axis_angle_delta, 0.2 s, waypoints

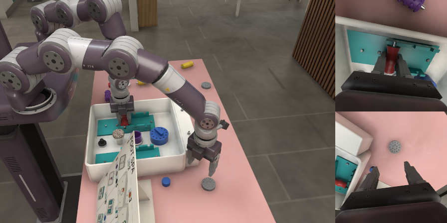R 566 -347 914, 0 0 -100, 71 -71 0, 70. L 309 -6 833, -1 6 -100, 100 1 -1, 30. Base. Camera 383 -887 1637, 10 75 -66, 99 -13 0

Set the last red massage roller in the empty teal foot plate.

right position: 0.0 0.0 0.0; rotation: -0.41 -0.86 0.29 0.1
left position: 0.0 0.0 -0.3; rotation: -0.77 -0.64 0.02 0.3; gripper: 2.5
base: 0.0 0.0 0.0
